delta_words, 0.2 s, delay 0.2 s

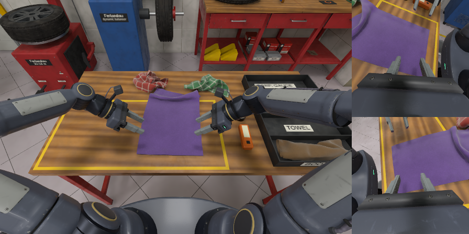R 89 519 359, -72 69 4, 16 11 98, 56. L -137 520 363, 72 69 -1, 15 -17 -97, 52. Base. Head 0 52. Camera 616, 0 79 61, 100 0 0

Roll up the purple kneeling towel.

R left 14 down 30 near 43 tipaway 7 ccw 7 tipleft 5 close 3 L right 11 down 27 near 43 tipaway 10 cw 9 tipright 6 B500500500
